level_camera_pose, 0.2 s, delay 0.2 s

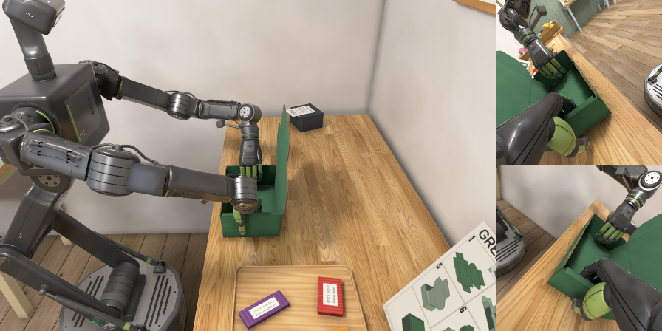R -47 711 759, 0 100 -6, 3 6 100, 21, tips 16 32 122, 21 67 125, 4 69 124, -13 69 122, -27 71 109. L -37 708 1009, 0 100 5, 4 -5 100, 36, tips 15 -22 125, 21 -72 126, 4 -73 125, -12 -73 122, -28 -75 109. Base. Camera 1543, -2 55 84, 100 5 0
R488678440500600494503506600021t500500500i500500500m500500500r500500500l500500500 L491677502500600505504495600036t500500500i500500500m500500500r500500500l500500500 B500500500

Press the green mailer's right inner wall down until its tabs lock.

R488678439501600509503491600000t501516495i500485496m500491498r500495500l500495500
